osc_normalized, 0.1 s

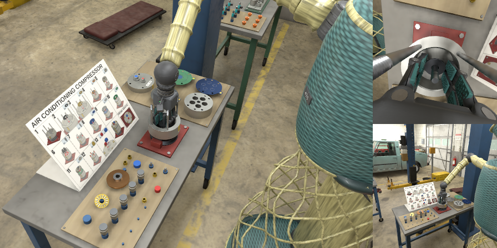R 628 -195 83, 1 1 -100, 88 -47 0, 45. Camera 570 759 991, -2 -72 -69, -100 -3 7

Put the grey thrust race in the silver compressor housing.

[0.000, -0.001, -0.016, 0.000, 0.000, 0.000, 0.36]
